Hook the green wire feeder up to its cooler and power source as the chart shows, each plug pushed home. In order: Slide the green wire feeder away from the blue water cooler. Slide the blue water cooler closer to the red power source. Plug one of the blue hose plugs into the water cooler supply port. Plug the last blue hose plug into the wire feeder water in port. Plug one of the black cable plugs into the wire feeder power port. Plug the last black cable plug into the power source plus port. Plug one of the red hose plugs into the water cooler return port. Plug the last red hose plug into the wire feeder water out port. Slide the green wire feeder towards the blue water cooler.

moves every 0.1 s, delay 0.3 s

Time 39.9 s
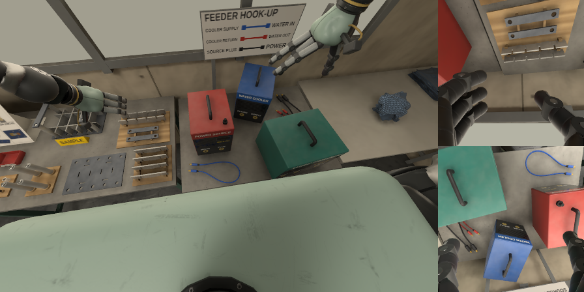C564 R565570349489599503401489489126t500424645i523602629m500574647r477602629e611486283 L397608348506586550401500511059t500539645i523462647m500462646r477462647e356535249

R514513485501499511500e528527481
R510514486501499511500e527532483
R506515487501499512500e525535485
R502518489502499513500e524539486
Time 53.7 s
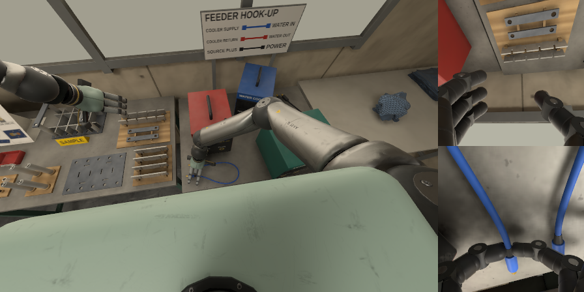C564 R468705319482598501484498401003t500487628i523599632m500508629r477599632e540588322 L398608348506586550401500511059t500539645i523462647m500462646r477462647e357535249

R501495499t500509496i500493505r500493505e499499501
hold
hold
R510491498500503500500i500498501m500486491r500497502
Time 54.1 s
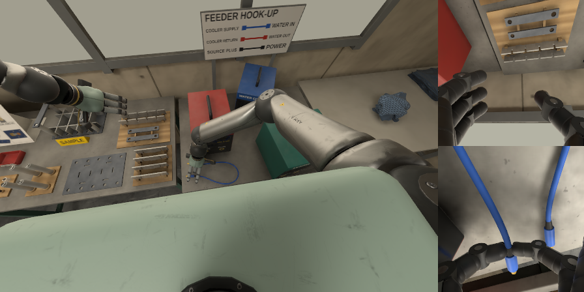C564 R468698319482598501484498401003t500487628i523593637m500508630r477593637e541582325 L398608348506586550401500511059t500539645i523462647m500462646r477462647e357535249

R521483496501506500500t500509495i500498501r500497502
R532475494501509500500i500497501
R539470493501511499500i500496502r500499500
R543467495501512499500t500510494i500496502m500484490
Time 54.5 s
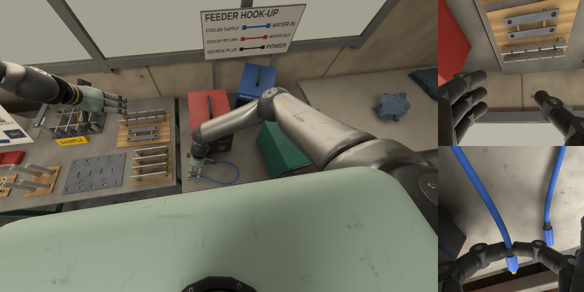C564 R471696319482598502481498402003t500487628i523588640m500508630r477588640e543582325 L398608348506586550401500511059t500539645i523462647m500462646r477462647e357535249

R545466497501513500500t500512493i500495503m500481488e543479507
R546467500500513500500t500514491i500495502m500479485r500497502e543477504
R545469502500512499500t500515490m500476482r500495503
R547470505501512499500t500517489m500474480
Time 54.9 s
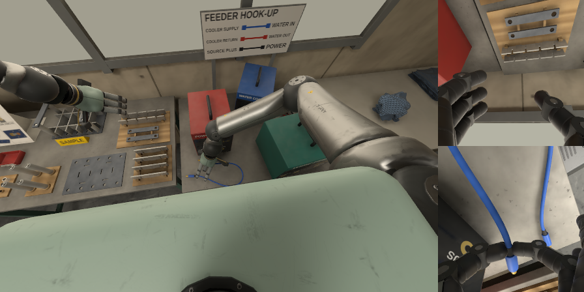C564 R487683317484598506465500406003t500487628i523584642m500508630r477586641e559576329 L398608348506586550401500511059t500539645i523462647m500462646r477462647e357535249

R548471507501512499500t500518487i500498501m500472477r500498501
R547471509501512499500
R546471510501513499500t500518487e540473489
R545472509501513498500r500499500e539475487
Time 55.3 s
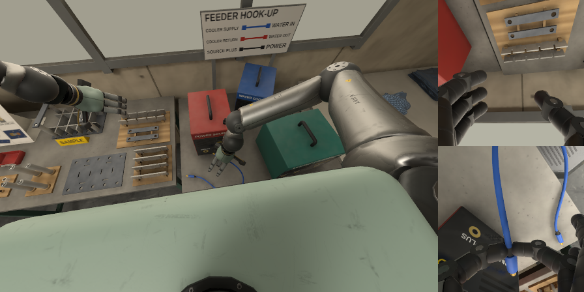C564 R506669319485598511448501415002t500488628i523580644m500508630r477582644e579566330 L398608348506586550401500511059t500539645i523462647m500462646r477462647e357535249

R544472510501513498500e539478483
R542473513501514499500t500517489i500499500m500474480e537478480
R540475516501516499500t500518487m500472477r500498501
R533481518501518499500r500497501
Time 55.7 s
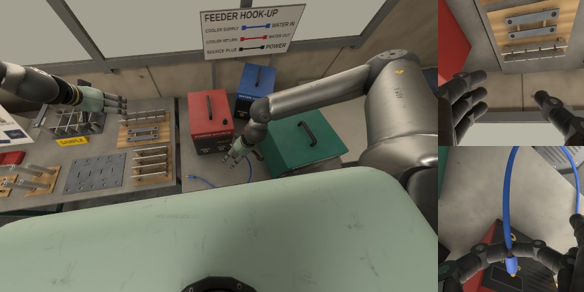C564 R526657323489598515433504426002t500488628i523578645m500508630r477581644e597556324 L397608348506586550401500511059t500539645i523462647m500462646r477462647e356535249

R527486522501519499500t500515490i500499501m500475482r500496501
R521490523501518498500t500513492m500479486r500497501
R516492524501518498500t500509495i500497501m500484491r500497501
R514494525502519499500i500499500m500485491r500499501
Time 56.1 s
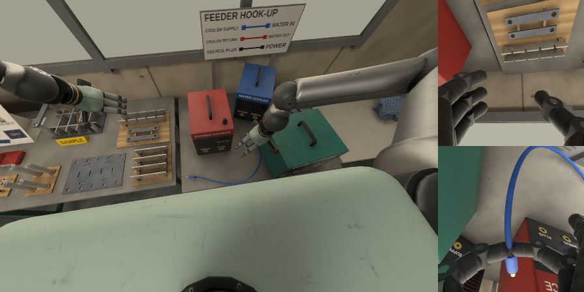C564 R542647331494598518416505446002t500488628i523577645m500508630r477579645e612548316 L397608348506586550401500511059t500539645i523462647m500462646r477462647e356535249

R512496526502519499500
R511497526501519498500i500502499r500501500
R510498527501519498500
R510499528502518499500e489497509
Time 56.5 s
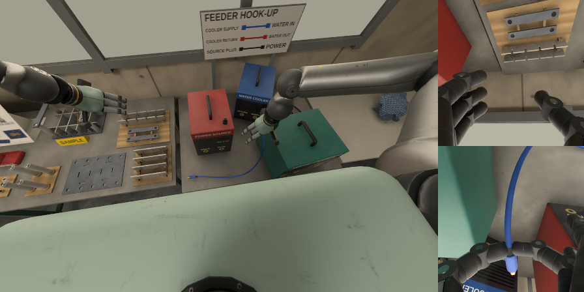C564 R549645342501598521405508471003t500488629i523575646m500508631r477576646e614545314 L397608348506587550401500511059t500539645i523462647m500462646r477462647e356535249

R510500530502519498500e485497511
R509503535502519498500e480500514 Le500499501
R506508540502518497500t500511494i500501500m500483489r500501499
R501516542502514497500
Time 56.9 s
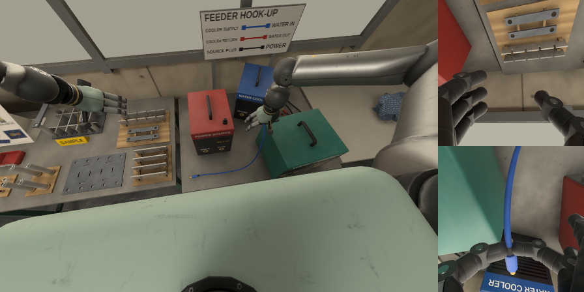C564 R554645355509597521400510499003t500488629i523576645m500508631r477577646e610545317 L397608348506586550401500511059t500539645i523462647m500462646r477462647e356536249

R496524543502511497500t500513492m500480486
R496537532502507496500t500514491m500478484
R497546522502504496500t500516489m500475481
R499552510502501497500t500518487m500473478e471531507
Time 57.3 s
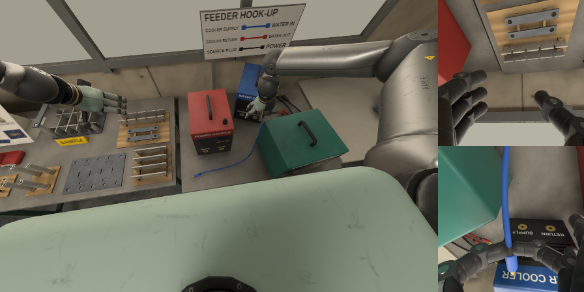C564 R555650373518596519404514524003t500488629i523578645m500508631r477577645e600546324 L397608348506586550401500511059t500539645i523462647m500462646r477462647e356535249

R501554503502500498500t500519486m500471475e477532502
R502554499503499499500e479533500
R501551498502499499500
R501543498502499499500m500471476
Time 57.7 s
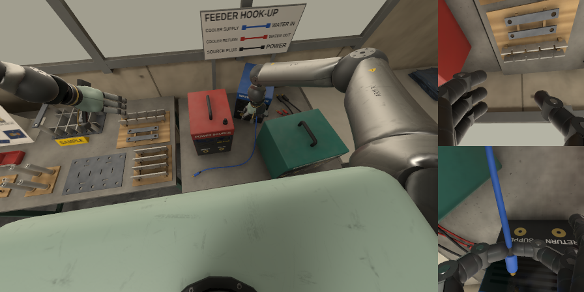C564 R554670381525595519406518530002t500488629i523577645m500508631r477578645e585558329 L398608348506587550401500511059t500539645i523462647m500462646r477462647e357535248

R501536499
R502525500
R502516499
R502507499t500517488m500473478
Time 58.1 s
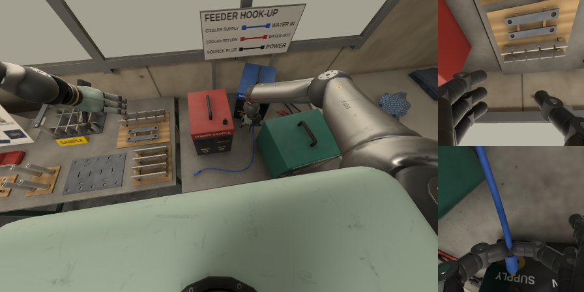C564 R555691382527594522407520530002t500488629i523577645m500508631r477578645e577571328 L397608348506586550401500511059t500539645i523462647m500462646r477462647e356535248

Rt500514490i500497501m500477483r500497501
Rt500511493i500496502m500482488r500495502
Rt500509494i500497501m500484490r500497501
Ri500500499r500500501
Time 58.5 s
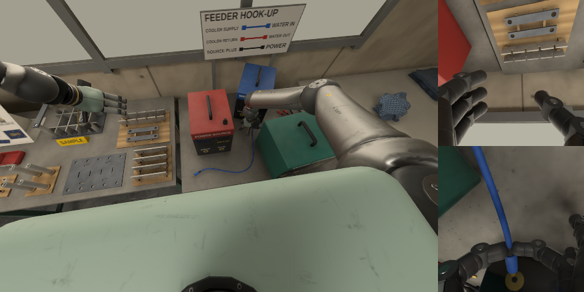C564 R555697382526594522406519530002t500488629i523577645m500508631r477578645e574577327 L398608348506586550401500511059t500539645i523462647m500462646r477462647e356535248

R502499502498500500500i500502499r500502499
R503498504496499501500
R503498504495499502500
R503498505495499502500
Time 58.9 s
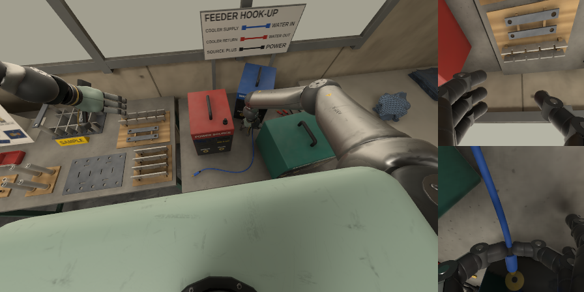C564 R555697382526594522406519529002t500488629i523574646m500508631r477575646e574577327 L397608348506586550401500511059t500539645i523462647m500462646r477462647e356535248

R503498505
R503498505
R503499504
R503499504
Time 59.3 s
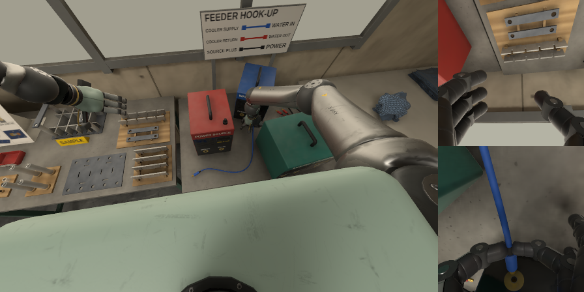C564 R556697384524596516406519527002t500488629i523577646m500508631r477576645e571577327 L397608348506586550401500511059t500539645i523462647m500462646r477462647e356535248

R502499504
R502499505i500501500r500501500
R502499504
R503498505t500512493m500481488r500501500
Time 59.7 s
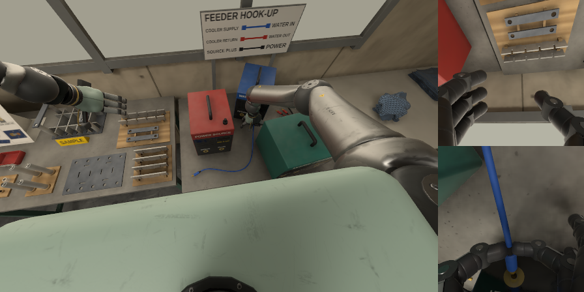C564 R557696387524596515406519527002t500488629i523577646m500508631r477576645e569578327 L398608348506586550401500511059t500539645i523462647m500462646r477462647e356535248

R503498507t500514491m500479485
R504498509t500515490m500476482
R505498511t500517488m500474479
R505497514t500519487m500472477
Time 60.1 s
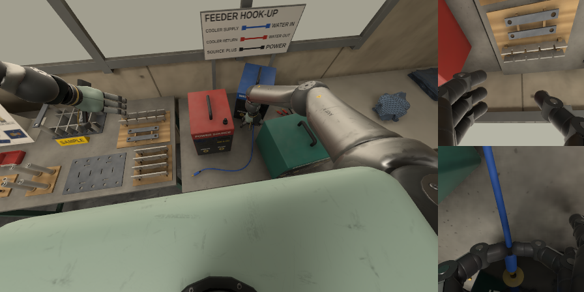C564 R557697388524596515406519526002t500488629i523578645m500508631r477577645e567579328 L398608348506586550401500511059t500539645i523462647m500462646r477462647e357535249

R506496517t500519486m500471475
R507495521
R507494523m500471476
R507493523
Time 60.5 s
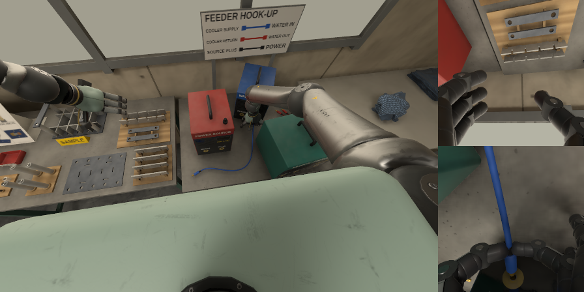C564 R557697389524596514405520526002t500488629i523578645m500508631r477577645e565580329 L398608349506586550401500511059t500539645i523462647m500462646r477462647e357535251

R507493521
R507493519
hold
hold
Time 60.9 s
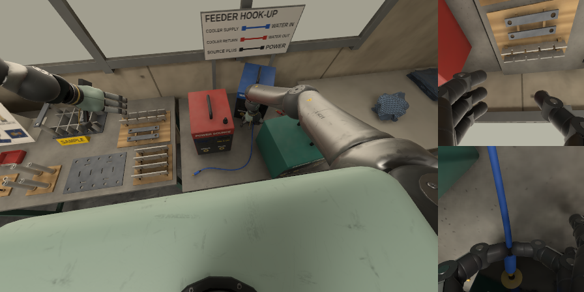C564 R558697391524596513406520526002t500488629i523578645m500508631r477577645e562581329 L398608349506586550401500511059t500539645i523462647m500462646r477462647e357535252

hold
hold
R504496508
R502498502
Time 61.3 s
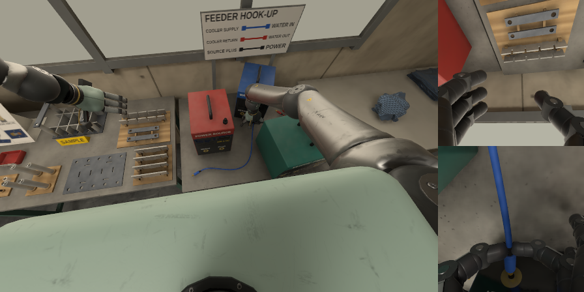C564 R558697392524596514406520527002t500488629i523578645m500508631r477577645e562581328 L398608349506586550401500511059t500539645i523462647m500462646r477462647e357535251

R502499499
R501498497
hold
hold
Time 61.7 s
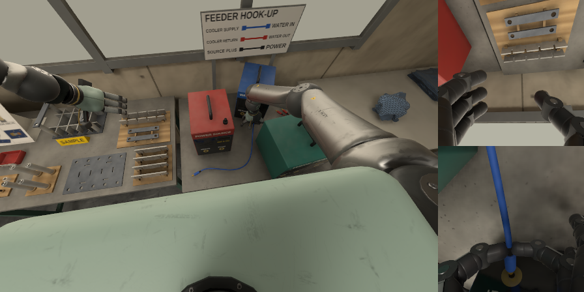C564 R558697391524596515406519527002t500488629i523578645m500508631r477577645e564580328 L398608349506586550401500511059t500539645i523462647m500462646r477462647e357535250

Rt500516489i500499500m500475481r500499501
Rt500513492i500497501m500479486r500496502
Rt500510494m500485490
Rr500498500
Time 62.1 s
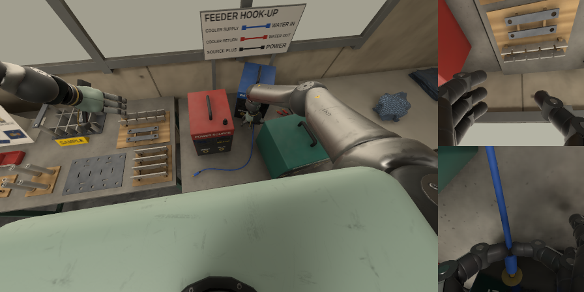C564 R557696389524596516406519527002t500488629i523578645m500507631r477577645e566579327 L397608348506586550401500511059t500539645i523462647m500462646r477462647e356535248

R501500498t500510494i500500499r500501499
hold
Ri500502499m500484490r500503499
R502499498
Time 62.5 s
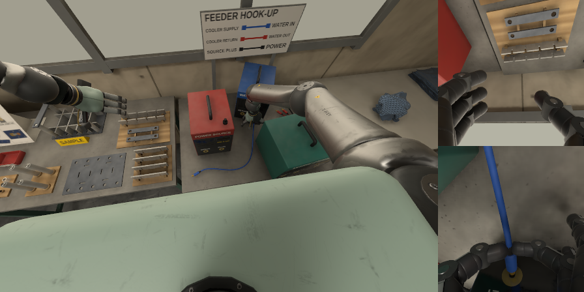C564 R557696389524596515406519527002t500488629i523575646m500508631r477574647e566579327 L397608348506586550401500511059t500539645i523462647m500462646r477462647e356535248

hold
hold
hold
R501500501
R502501504
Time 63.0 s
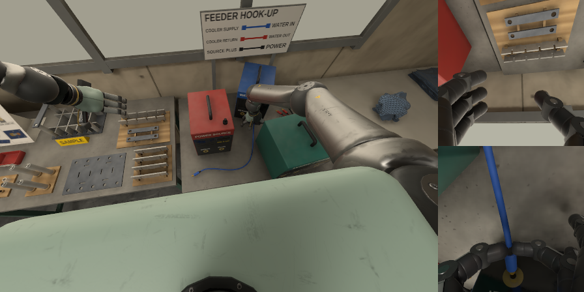C564 R558697389524596516406519527002t500488629i523577645m500508631r477577645e567579327 L398608348506586550401500511059t500539645i523462647m500462646r477462647e356535248

R502499506
R502496508t500511493i500501500m500483488
R504494510t500513492m500480486
R506494511t500515490m500477483
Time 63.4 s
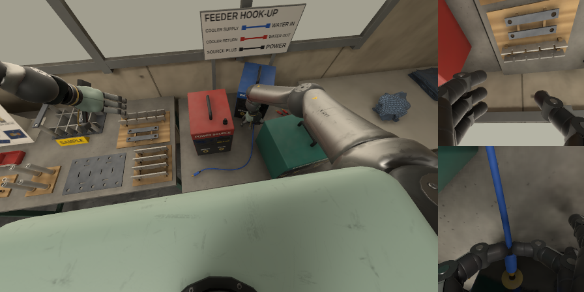C564 R558697390524596515406519526002t500488629i523577645m500508631r477577645e565580327 L398608348506586550401500511059t500539645i523462647m500462646r477462647e356535249

R506494513t500516489m500475481
R505494514t500518487m500473478
R505493514t500519486m500471475
R505492514
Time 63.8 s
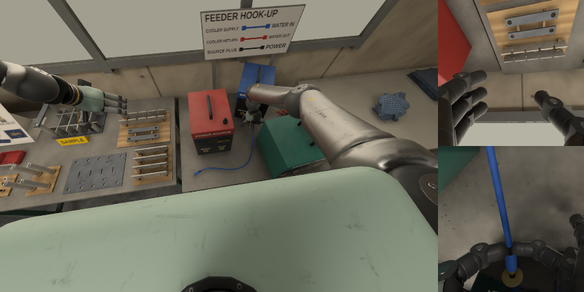C564 R558697392524596514405520526002t500488629i523578645m500508631r477577645e563581328 L398608349506586550401500511059t500539645i523462647m500462646r477462647e357535251

R505495514
R506498514
hold
hold
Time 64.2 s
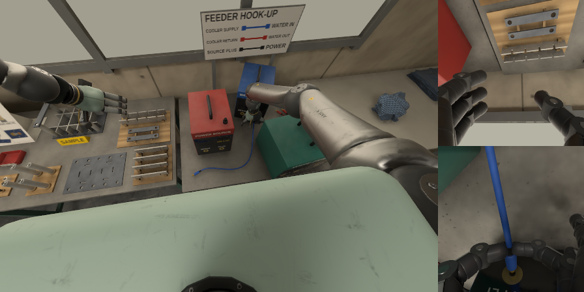C564 R558696392524596514406520526002t500488629i523578645m500508631r477577645e563581329 L398608349506586550401500511059t500539645i523462647m500462646r477462647e357535251

hold
R504496506
R502498499
R501499496
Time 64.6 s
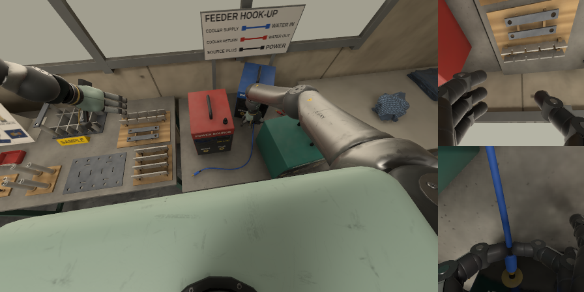C564 R558697392524596514406520526002t500488629i523578645m500508631r477577645e562581328 L398608349506586550401500511059t500539645i523462647m500462646r477462647e357535251

R500498495
R500497495t500518488i500499500m500473479
Rt500515490i500498501m500477483r500498501
Rt500511493i500496502m500482488r500496502
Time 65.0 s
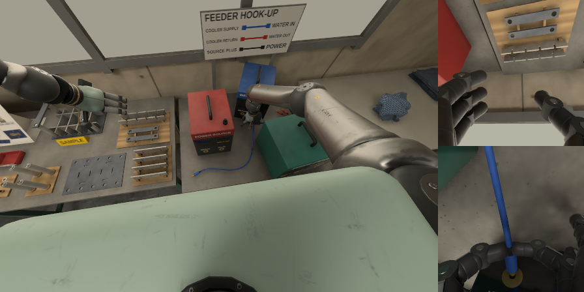C564 R558697389524596515406519527002t500488629i523578645m500508631r477577645e566580327 L398608348506587550401500511059t500539645i523462647m500462646r477462647e356535249

Rt500510494i500498501m500484490r500498501
Ri500499500
R501500500t500510494i500501499r500502499
R502501503
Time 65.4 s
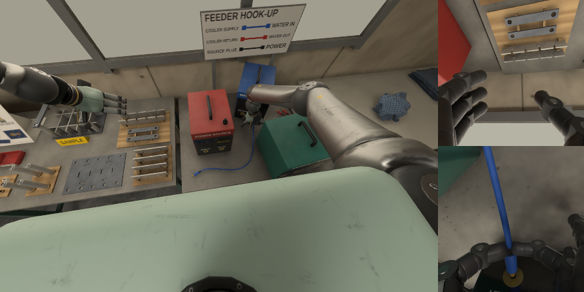C564 R558696389524596516406519527002t500488629i523576646m500508631r477575646e568579328 L398608348506586550401500511059t500539645i523462647m500462646r477462647e356535249

R503501506
R502500507
R502496510t500512492i500501500m500481487r500501499
R505494511t500514491m500479485
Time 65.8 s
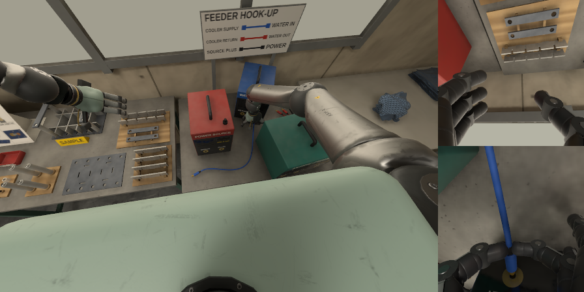C564 R558697390524596515406519527002t500488629i523576646m500508631r477576646e566579327 L398608348506587550401500511059t500539645i523462647m500462646r477462647e356535248

R507493513t500516489m500476482
R507493514t500517488m500474479
R505493516t500519486m500472476
R505492516m500471475
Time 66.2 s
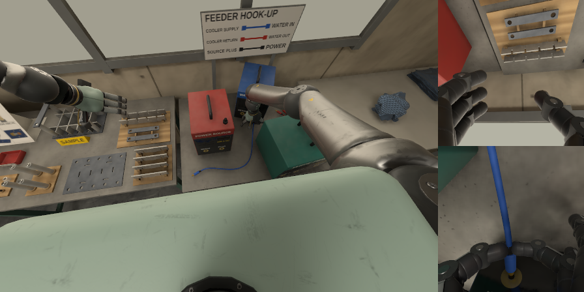C564 R558697392524596514406520526002t500488629i523577645m500508631r477577645e563581328 L398608349506586550401500511059t500539645i523462647m500462646r477462647e357535250

R505492516
R505494516
R506497516
hold
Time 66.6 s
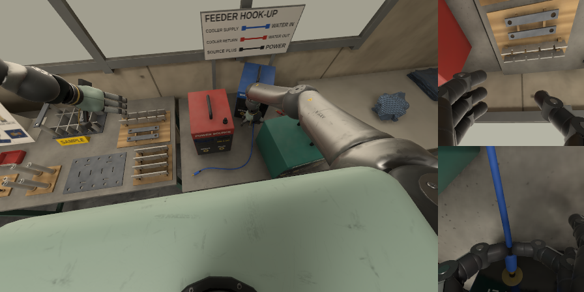C564 R558696392524596514406520526002t500488629i523577646m500508631r477577645e562581329 L398608349506586550401500511059t500539645i523462647m500462646r477462647e357535251

R506496516
hold
hold
R504496508
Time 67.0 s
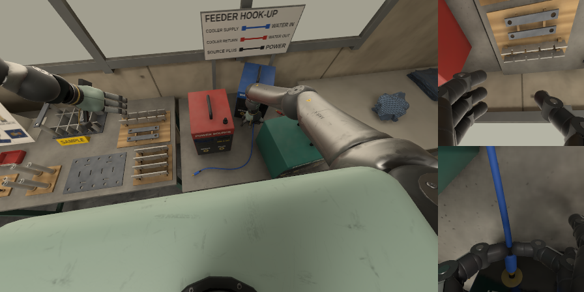C564 R558697392524596513406520526002t500488629i523577646m500508631r477577645e561582329 L398608349506586550401500511059t500539645i523462647m500462646r477462647e357535251

R502497500e512490504
R501498497
R500498495
hold
